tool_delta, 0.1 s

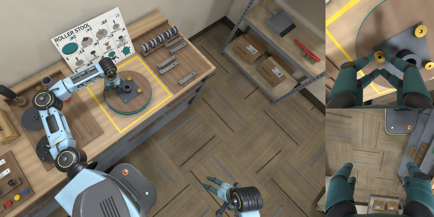R 309 812 -63, 0 100 0, -75 0 66, 112, tips 19 -66 131, 19 66 131, -19 66 131, -19 -66 131. L -197 986 492, -1 100 -1, 99 1 17, 20, tips 19 18 131, 19 -18 132, -19 -5 127, -19 8 128. Base. Camera 1861, 8 93 35, 100 -9 0

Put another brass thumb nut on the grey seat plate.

R501500500500500500500 L500500507500500500485t500490497i500517494m500503499r500496498 B500500500
